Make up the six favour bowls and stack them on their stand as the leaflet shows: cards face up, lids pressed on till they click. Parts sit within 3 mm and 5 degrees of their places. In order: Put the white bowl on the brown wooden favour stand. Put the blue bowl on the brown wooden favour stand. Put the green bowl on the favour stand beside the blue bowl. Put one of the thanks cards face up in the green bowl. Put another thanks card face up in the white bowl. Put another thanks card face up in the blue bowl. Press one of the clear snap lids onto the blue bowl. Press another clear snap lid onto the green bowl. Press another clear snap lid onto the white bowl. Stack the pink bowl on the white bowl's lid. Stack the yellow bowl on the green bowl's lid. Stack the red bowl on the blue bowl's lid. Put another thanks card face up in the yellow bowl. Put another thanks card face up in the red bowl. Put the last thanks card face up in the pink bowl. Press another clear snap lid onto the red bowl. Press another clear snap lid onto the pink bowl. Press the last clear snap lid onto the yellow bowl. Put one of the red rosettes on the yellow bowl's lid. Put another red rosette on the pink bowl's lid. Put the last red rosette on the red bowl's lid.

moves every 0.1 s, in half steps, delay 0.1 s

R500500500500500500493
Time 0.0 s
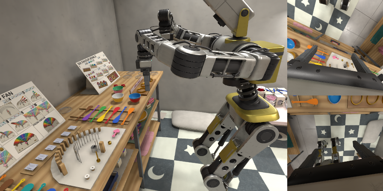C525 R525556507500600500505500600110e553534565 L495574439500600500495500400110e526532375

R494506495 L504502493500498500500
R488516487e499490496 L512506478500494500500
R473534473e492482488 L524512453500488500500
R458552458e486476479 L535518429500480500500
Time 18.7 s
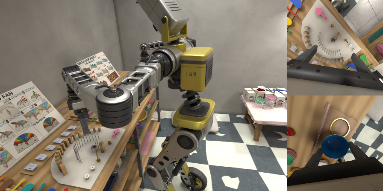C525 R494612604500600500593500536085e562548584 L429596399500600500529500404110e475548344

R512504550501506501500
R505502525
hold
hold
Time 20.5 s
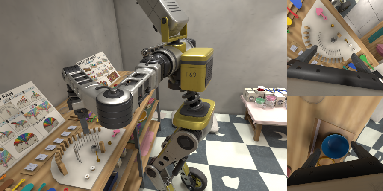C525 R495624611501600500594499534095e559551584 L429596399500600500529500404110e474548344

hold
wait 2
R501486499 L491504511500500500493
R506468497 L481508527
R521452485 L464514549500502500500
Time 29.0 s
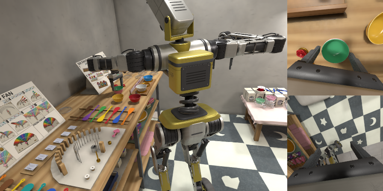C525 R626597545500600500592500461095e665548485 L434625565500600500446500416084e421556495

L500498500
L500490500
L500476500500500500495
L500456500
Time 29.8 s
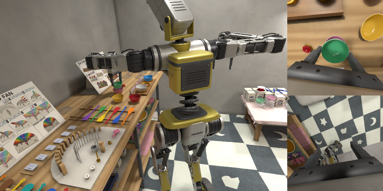C525 R626597545500600500592500461095e665548485 L434614565500600500446500416084e420551494

hold
L500498500
hold
L502500501
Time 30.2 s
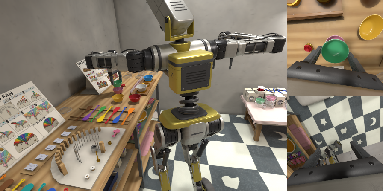C525 R626597545500600500592500461095e665548485 L434612565500600500446500416084e420551494

L513500506
L528498512
L553494521
L575492528
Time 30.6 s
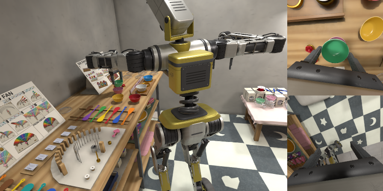C525 R626597545500600500592500461095e665548485 L438612566500600500446500416084e422551497

L589490532
L592490535
L594490536
L594492536
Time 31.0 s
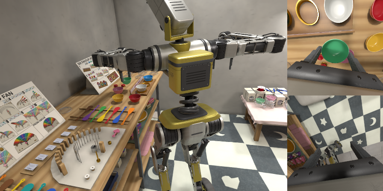C525 R626597545500600500592500461095e665548485 L457610573500600500446500416084e431551508

L594496536
L594500536
L589504535
L580510531
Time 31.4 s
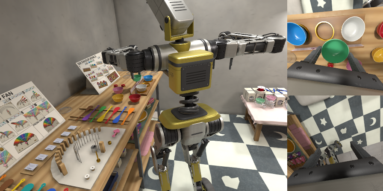C525 R626597545500600500592500461095e665548485 L477609580500600499446500416084e445551518

L559514522
L537514513
L517508507
hold
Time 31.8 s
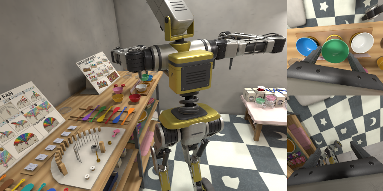C525 R626597545500600500592500461095e665548485 L488612584500600499446500416084e453553522

hold
hold
hold
L497510501
L494524501
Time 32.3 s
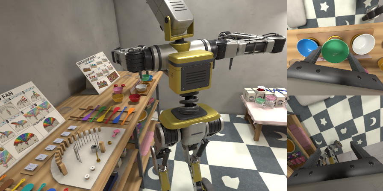C525 R626597545500600500592500461095e665548485 L488613585500600500446500416084e453553522

L496542499
L500550500
L500542500
L500528500
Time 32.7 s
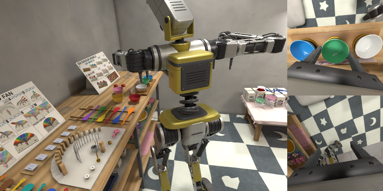C525 R626597545500600500592500461095e665548485 L488622585500600499446500416084e453557522

hold
L500504500500500500514
L500500500500500500512
hold
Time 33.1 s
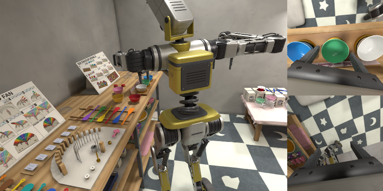C525 R626597545500600500592500461095e665548485 L488623585500600500446500416096e454558522

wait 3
L498484496
L492468490500496500500
L478462468500480500500e452472478
L462470441500466500460
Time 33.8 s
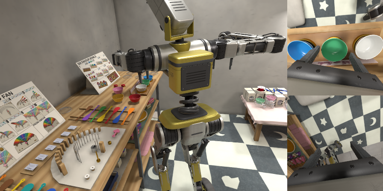C525 R626597545500600500592500461095e665549485 L486619583500600500448500414096e449555520

L446484419500456500460
L438496409500448500460
L437502403500446500481
L438502402498446499500
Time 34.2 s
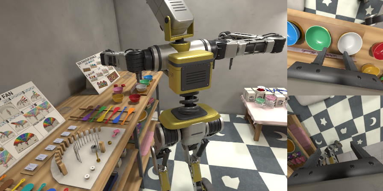C525 R626597545500600500592500461095e665549485 L475616566500600501480501402041e430553506

L435502402498444499500
L435502402498444499500
L435502402497444501500
L435502402497446501500
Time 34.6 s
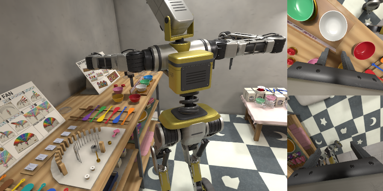C525 R626597545500600500592500461095e665549485 L461616546500600501519501402041e416552486

L435502402498446499500
L437500403500446500500
L437500403499444502500
L437502403497446501500
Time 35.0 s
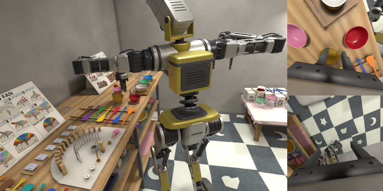C525 R626597545500600500592500461095e665549485 L447616525500600501556501417041e409551462

L437502403498446499500
L437500403500446500500
L436500405500446500500
L436500405498446499500
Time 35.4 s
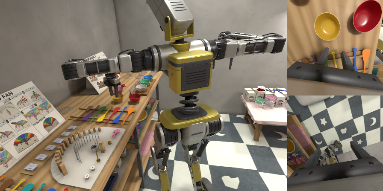C525 R626597545500600500592500461095e665549485 L434616505500600501584501446041e411547435

L437502403498446499500e543486387
L437500403499446502500
L439500404499446502500
L437500403498446499500
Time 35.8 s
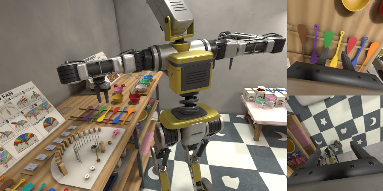C525 R626597545500600500592500461095e665548485 L420616485500600500599500483041e421544412

L436502405498448499500e557488432
L436502405499448502500e555494443
L436500405499446502500e552496450
L437500403500446500500e546494459
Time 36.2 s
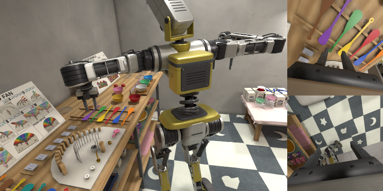C525 R626597545500600500592500461095e665548485 L406617465500600500597500523041e433542399

Re500500500 L437502403500446500500e540496469
L436502405500446500500e533496476
L436500405499446502500e523506484
L437500406499446502500
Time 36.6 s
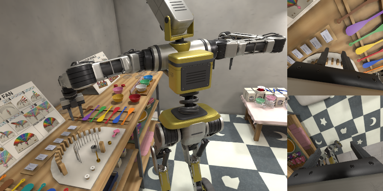C525 R626597545500600500592500461095e665548484 L392617444500600500581499559041e440542393

L439508404500446500500
L439514404498448499500
L439518407497448501500e488518507
L442520414499452502500
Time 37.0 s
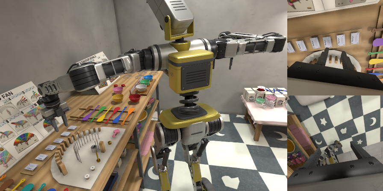C525 R626597545500600500592500461095e665548484 L379619424501600500552500586041e440544393

L455516434499464502500
L471510457499476502500
L486504481499488502500
L494500494
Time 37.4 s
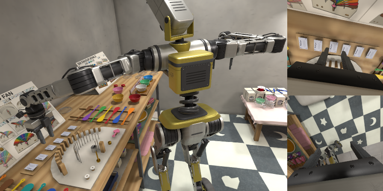C525 R626597545500600500592500461095e665548484 L370622411500600500529500596041e437546395

L497500501500500500500
L500500500
hold
hold
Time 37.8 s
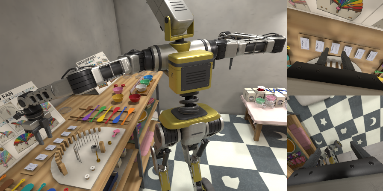C525 R626597545500600500592500461095e665548485 L370622411500600500529500596041e437546395

hold
L504510501500498500500
L510522499
L510538499499498502500
